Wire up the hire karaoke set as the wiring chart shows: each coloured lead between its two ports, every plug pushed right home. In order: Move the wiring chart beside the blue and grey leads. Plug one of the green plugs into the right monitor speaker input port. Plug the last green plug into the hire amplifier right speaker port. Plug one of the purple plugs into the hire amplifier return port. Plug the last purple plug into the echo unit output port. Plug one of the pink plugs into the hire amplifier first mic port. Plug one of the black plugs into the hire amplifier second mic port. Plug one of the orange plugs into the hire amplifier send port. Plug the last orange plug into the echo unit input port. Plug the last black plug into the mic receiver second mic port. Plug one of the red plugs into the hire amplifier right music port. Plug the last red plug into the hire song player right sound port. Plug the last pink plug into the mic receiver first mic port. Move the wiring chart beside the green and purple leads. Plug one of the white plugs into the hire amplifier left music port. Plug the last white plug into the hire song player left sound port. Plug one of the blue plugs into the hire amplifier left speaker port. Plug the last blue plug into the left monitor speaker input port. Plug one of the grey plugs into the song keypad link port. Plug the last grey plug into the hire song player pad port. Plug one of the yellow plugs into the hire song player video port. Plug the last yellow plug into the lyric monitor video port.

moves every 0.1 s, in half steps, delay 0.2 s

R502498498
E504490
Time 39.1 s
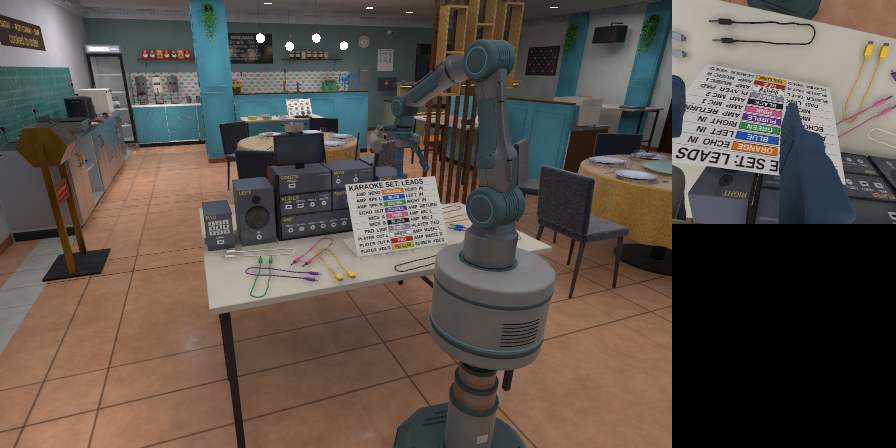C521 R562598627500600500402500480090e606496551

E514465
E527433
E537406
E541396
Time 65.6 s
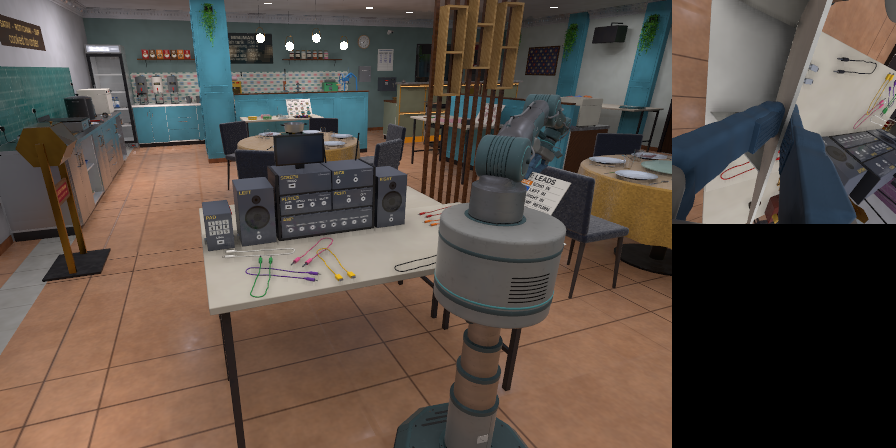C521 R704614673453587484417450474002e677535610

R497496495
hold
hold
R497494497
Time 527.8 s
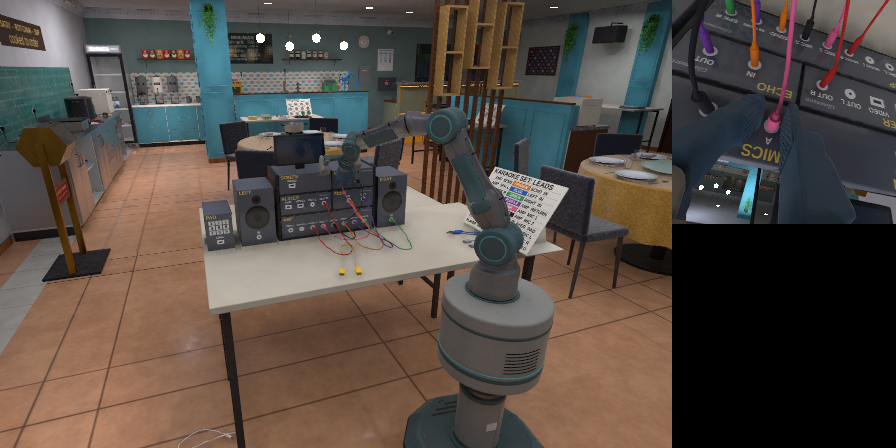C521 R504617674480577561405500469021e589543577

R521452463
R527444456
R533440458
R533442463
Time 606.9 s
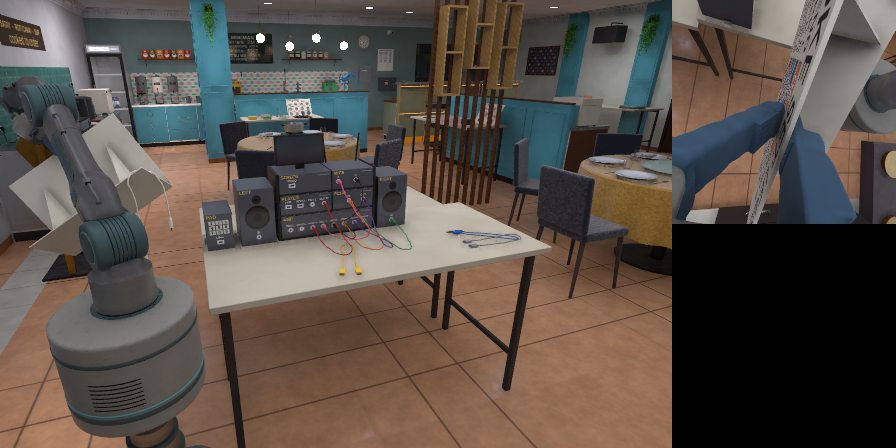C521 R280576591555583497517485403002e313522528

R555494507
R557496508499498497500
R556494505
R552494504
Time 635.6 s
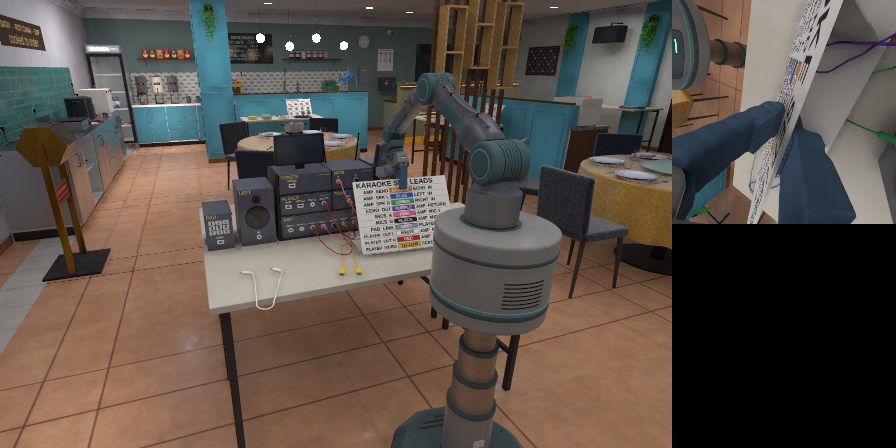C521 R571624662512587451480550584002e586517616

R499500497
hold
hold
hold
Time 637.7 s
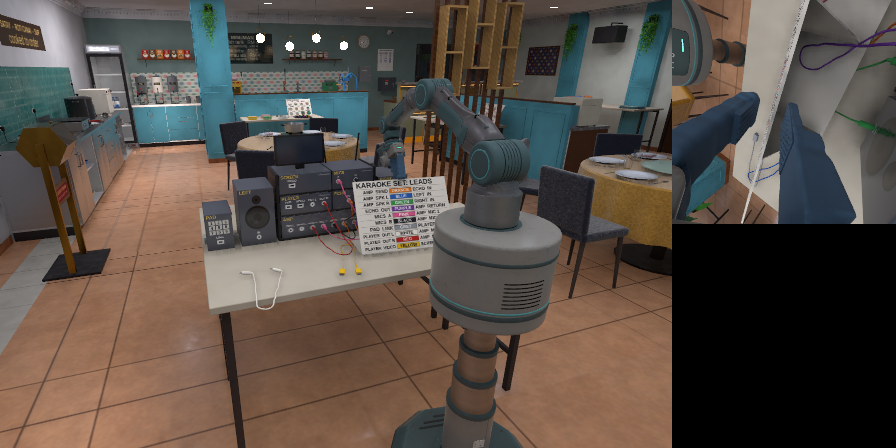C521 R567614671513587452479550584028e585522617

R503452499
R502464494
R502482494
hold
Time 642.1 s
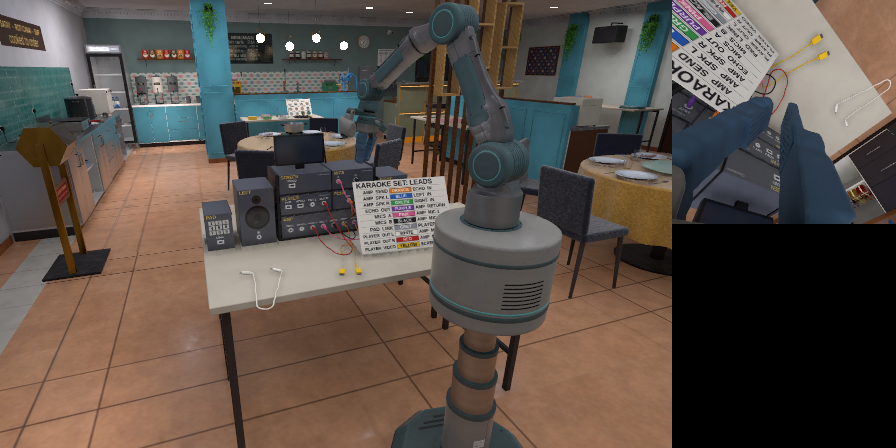C521 R522584627486599495432487428014e583472565

R483502483491466508500
R482504483490466507500
R484504479490466507500
R483502480491466508500
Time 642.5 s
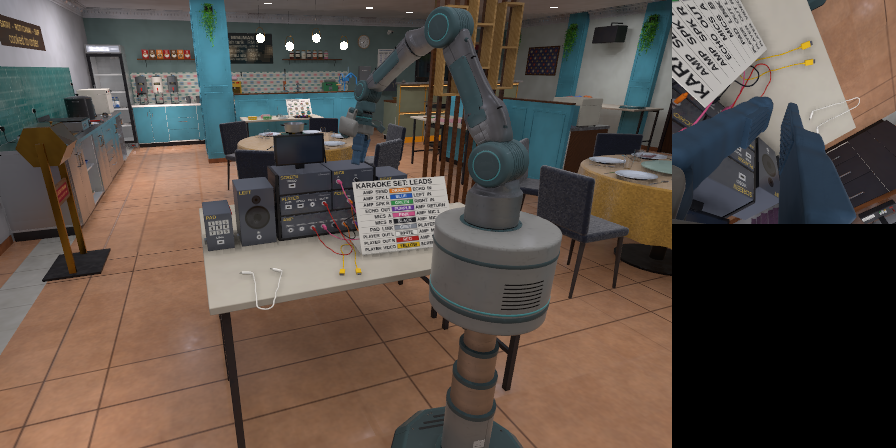C521 R518585623484598485452479415014e581474568

R485502479493468508500
R485502480492468508500
R487500481491470505500
R491498484491474505500
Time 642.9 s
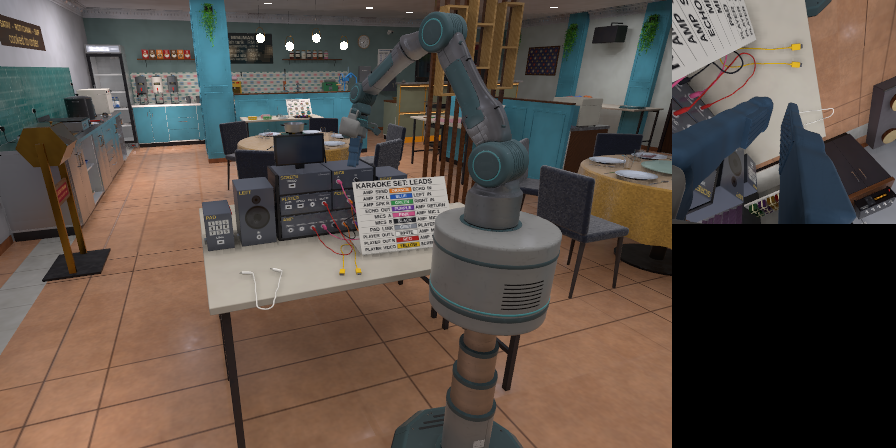C521 R514586620484595475476472407014e578477571

R493496487495480505500
R497498488497486505500
R501498492498492502500
hold
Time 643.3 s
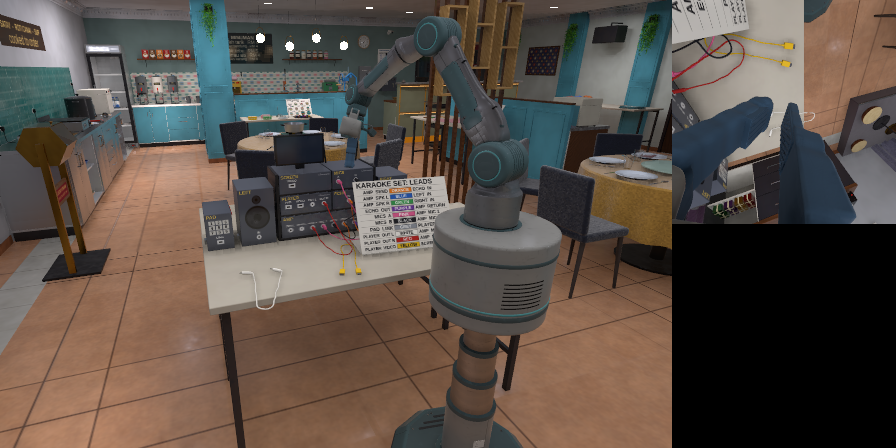C521 R512586617486594468494467406014e575479573

hold
hold
B500505500
B499514500
B499525500
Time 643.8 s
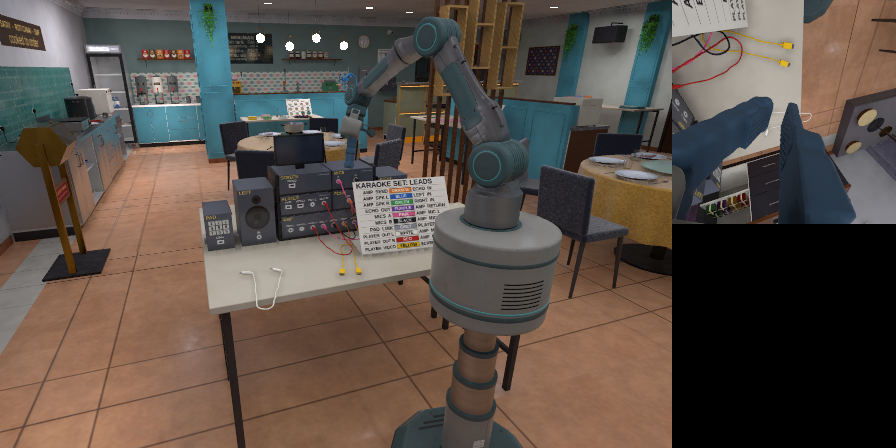C521 R511586616486593467496466406014e574480574

B499535500
B498544500
B498552501
B498559501
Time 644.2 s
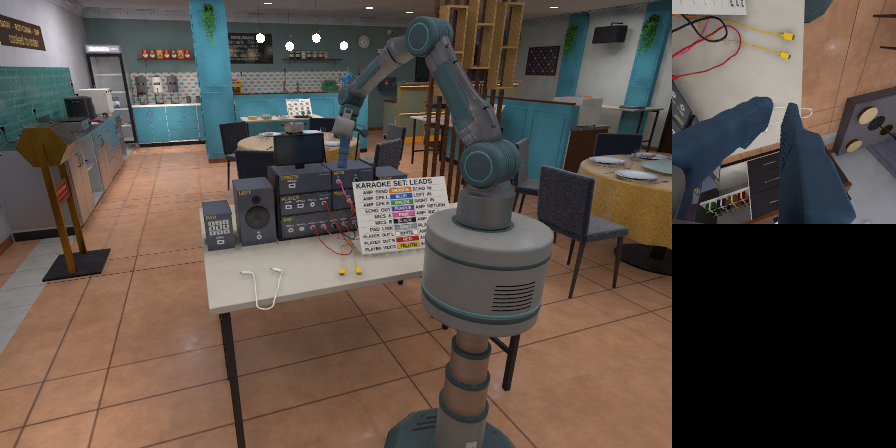C521 R503586614486593467496466406014e565480572

B498565500
B497568500
B497570501
B497571501
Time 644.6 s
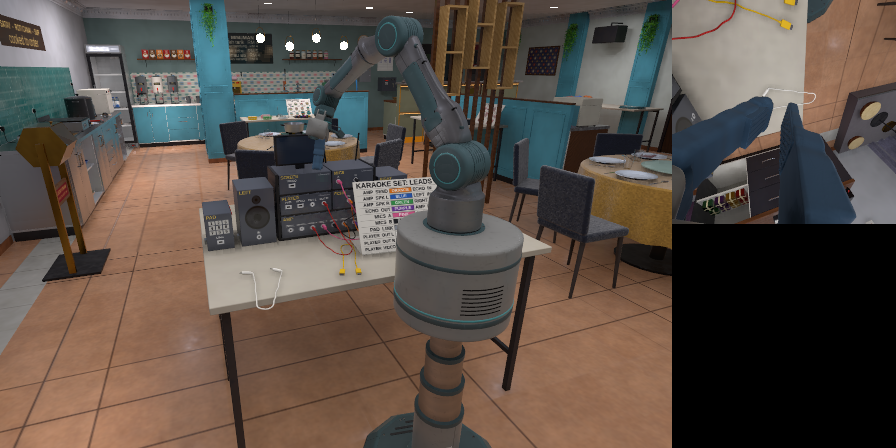C521 R479586609486593467496466406014e542480567

B497569500
B497566500
B498561501
B498555501
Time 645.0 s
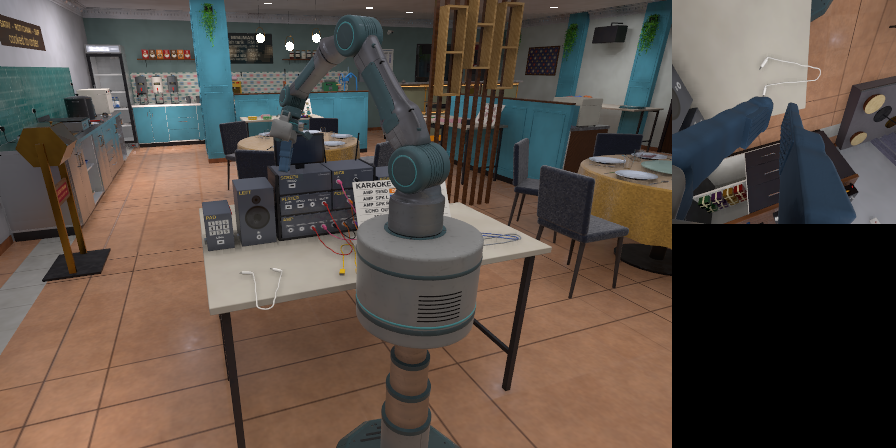C521 R450586603486593467496466406014e513480560

B498548500
B498539500
B499530500
B499519500
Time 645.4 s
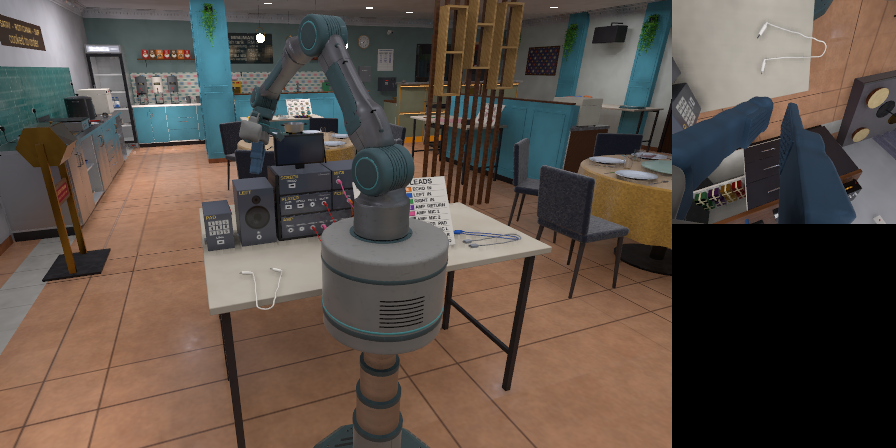C521 R427586597486593467496466406014e490480555

B500509500
hold
hold
R500498498
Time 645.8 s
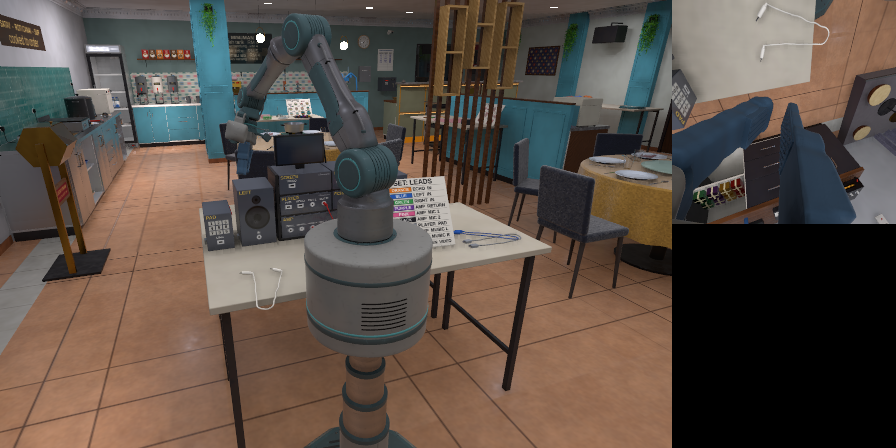C521 R418586595486593467496466406014e481480553

hold
hold
hold
hold
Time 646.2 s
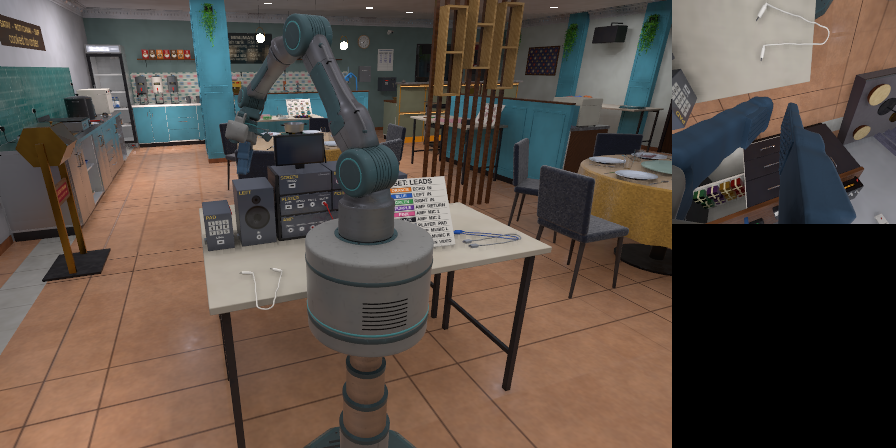C521 R418586596486593467496466406014e481480553

R504498497
R502504498e497510505
R502514498e497520505
R502524498e499530504
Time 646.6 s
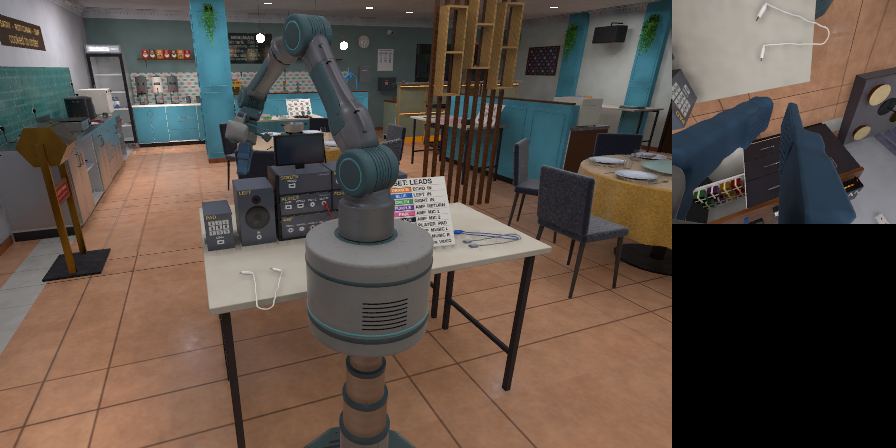C521 R418586596486593467496466406014e481480553

R504532497e498538502
R504538497e499544504
R504546497e497548505
R502550500e495550507
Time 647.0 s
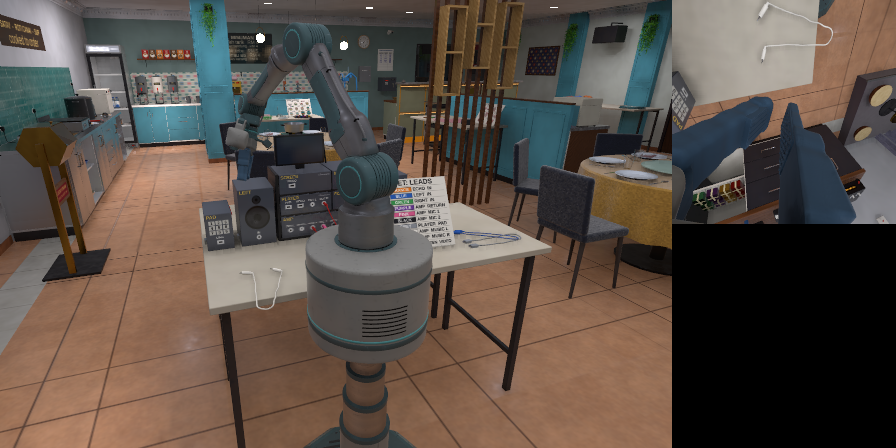C521 R418593595486593467496466406014e481485553

R502546500e497548505
R502542500e497546505
R504536497e498544502
R504538497e498544502
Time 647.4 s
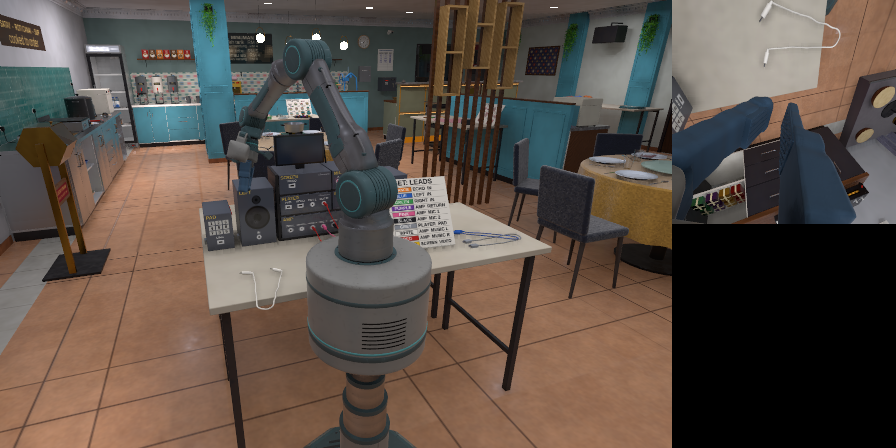C521 R418603596486593467496466406014e480495554

R504540497e498546502
R502544498e497548505
R502540498e498546502
R502540498e498546502
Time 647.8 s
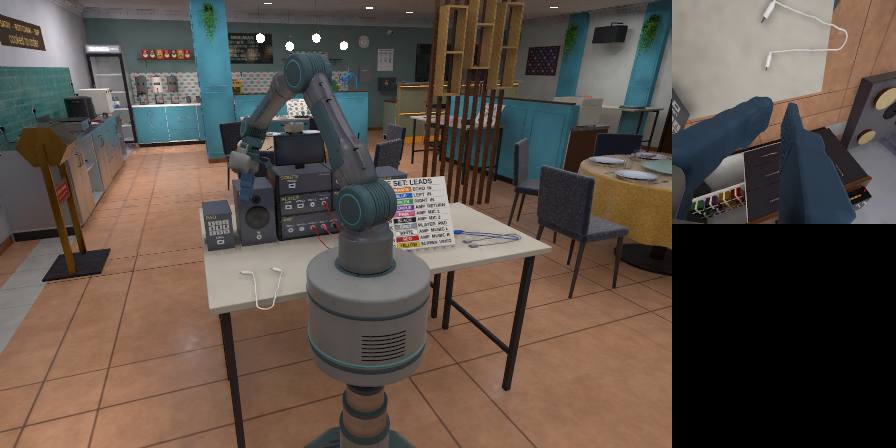C521 R418612596486593467496466406014e480503554

R504538497e498546502
R502540500e499546504
R502538500e499546504
R502542498e499546504
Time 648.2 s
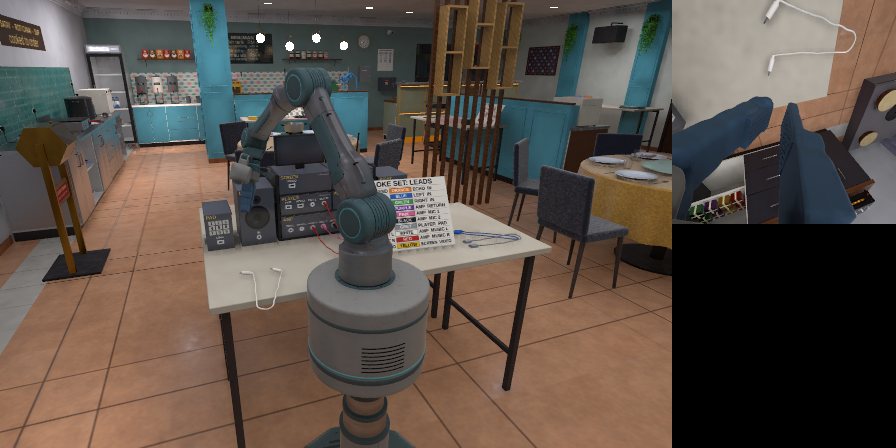C521 R418621595486593467496466406014e480513554

R504540497e498546502
R504538497e498546502
R502538500e498546502
R502540498e499546504
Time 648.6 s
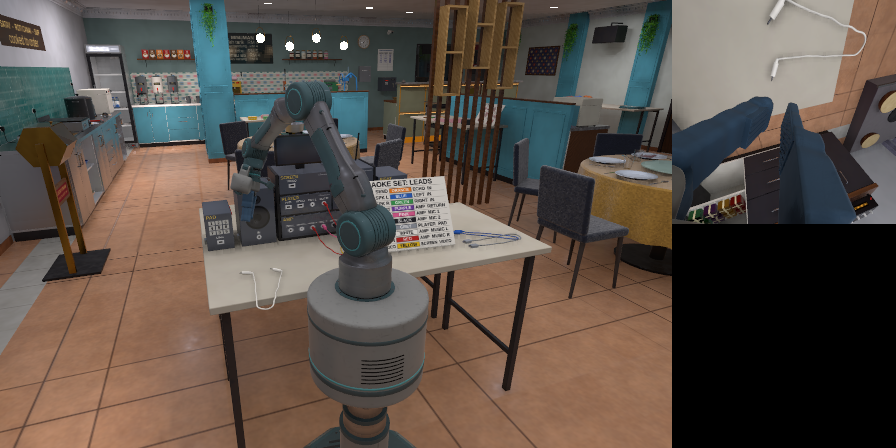C521 R418630596486593467496466406014e480522554

R502542498e497546505
R502540498e498544502
R502538500e498544502
R504538499e498544502
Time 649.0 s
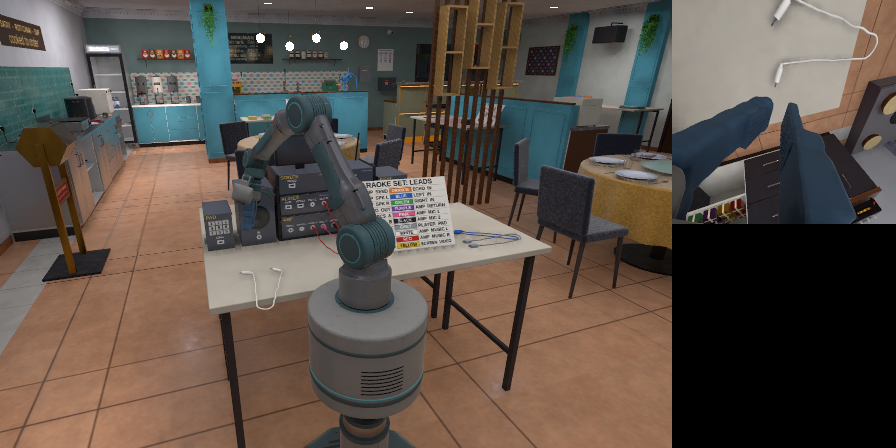C521 R418640595486593467496466406014e480531554

R504538497e498544502
R502538498e498544502
R502534498e498544502
R502528500e500542500
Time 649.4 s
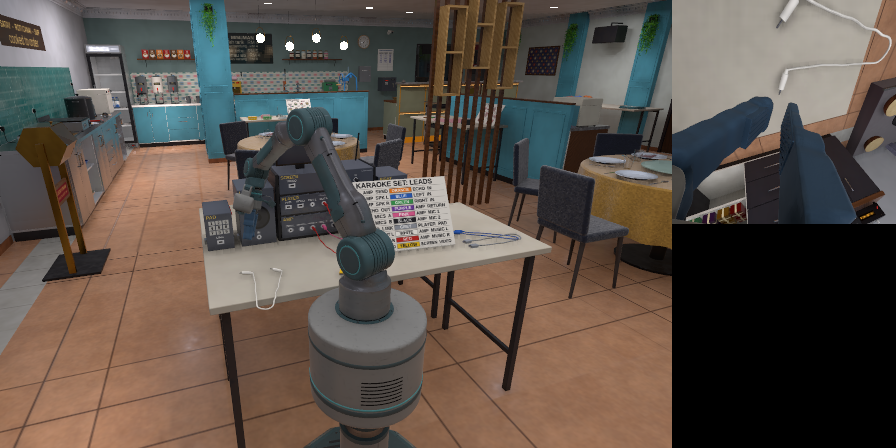C521 R418648595486593467496466406014e480540554

R502518500e500530500
R502508498
hold
hold
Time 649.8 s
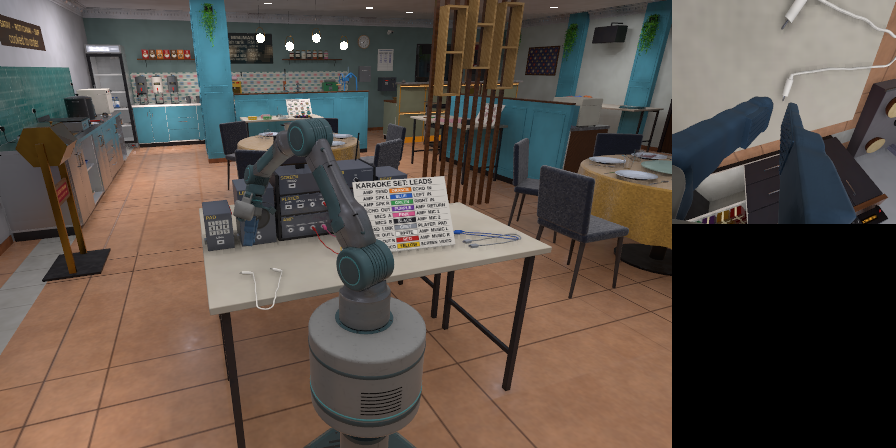C521 R418654596486593467496466406014e481547553

hold
hold
hold
R503508493
R504518487
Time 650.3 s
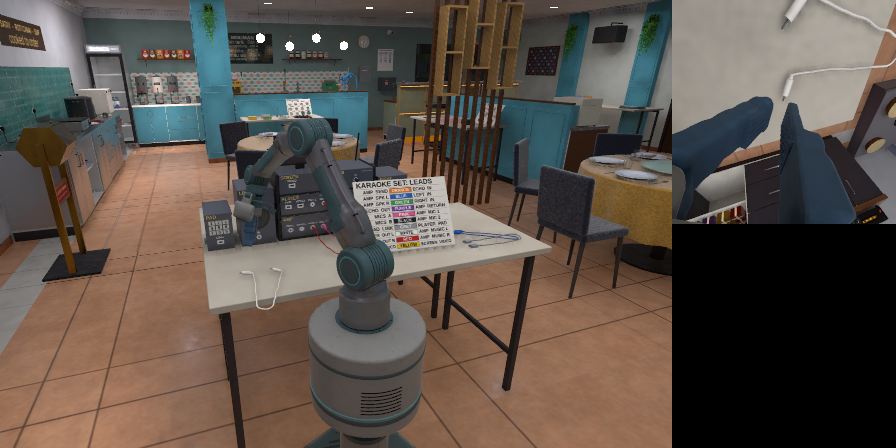C521 R418654596486593467496466406014e481547553

R503528481
R501534480500502500500
R501540476
R500540476500502500500
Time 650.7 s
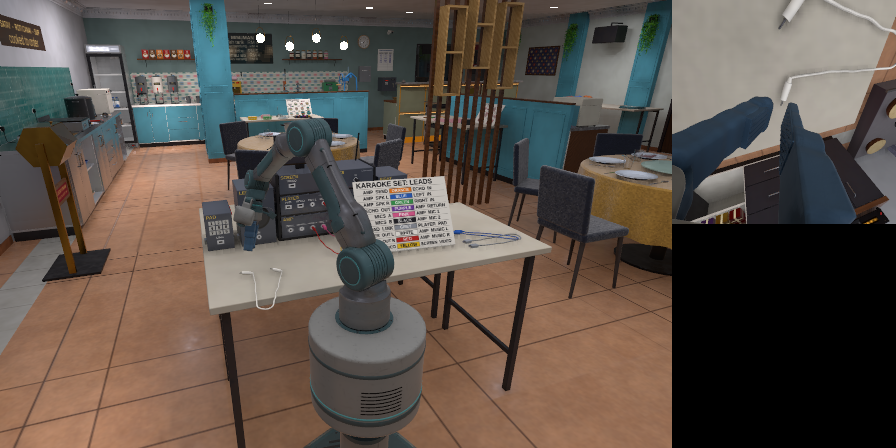C521 R418659593486593467496466406014e480548553

R501536478
R503532481
R504524485
R504516489
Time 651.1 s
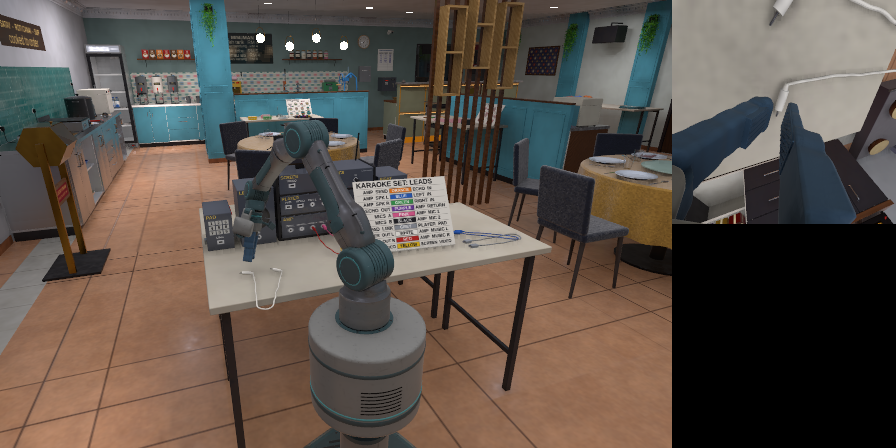C521 R418667588486593467495466406014e478549554

R503506493
R502500498500502500500
hold
hold
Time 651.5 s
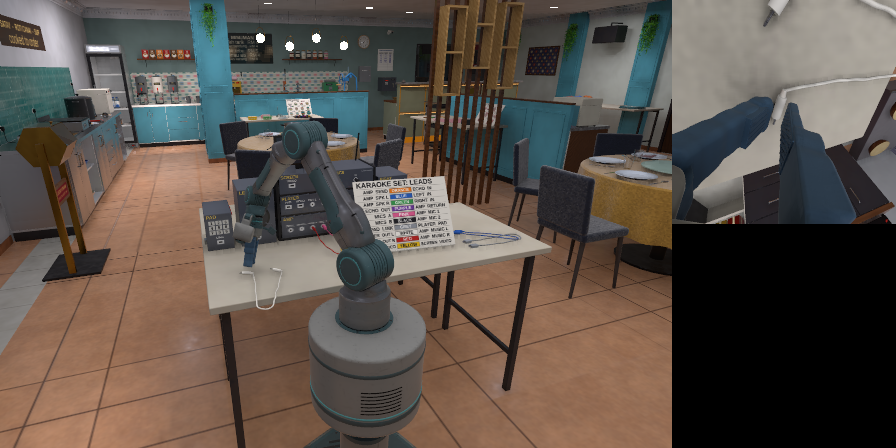C521 R418671587486593467495466406014e477550554

R502498498
hold
hold
R500498498
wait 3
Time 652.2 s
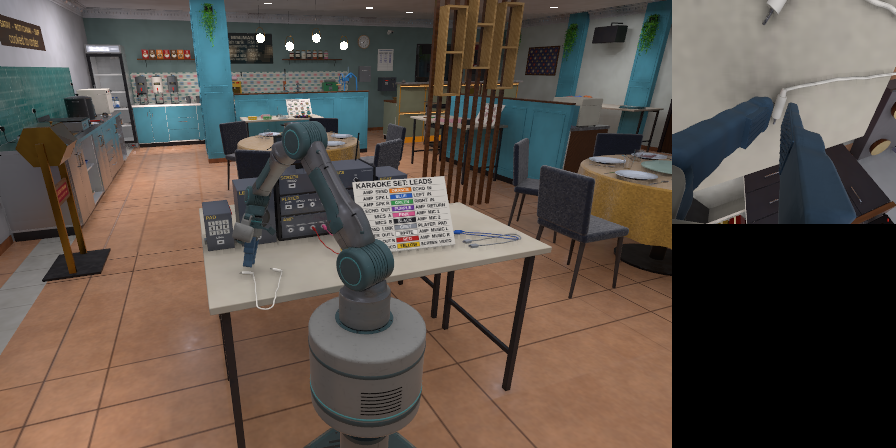C521 R418671587486593467494466406014e477550554

R504502497
R505508493
R505516491
R502518489
R500518490
